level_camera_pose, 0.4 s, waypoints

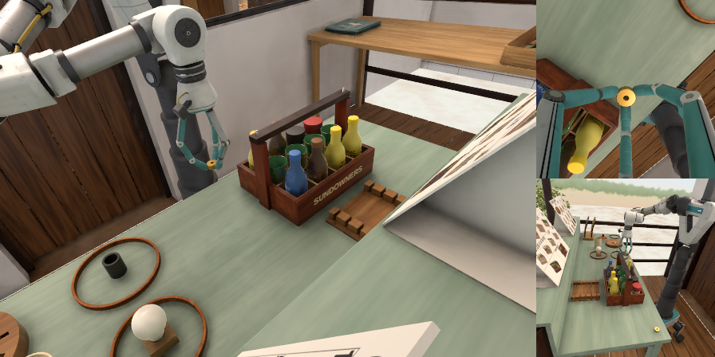R -169 406 616, 0 100 0, -77 0 64, 21, tips 0 -17 198, 15 9 199, -14 8 199. Base. Camera 566, -6 60 80, 100 9 0
R458601404500600500423500564021t500500500i500500500m500500500 B500500500

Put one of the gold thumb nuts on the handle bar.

R471583402500600499402500520007t500511497i481490493m519492493
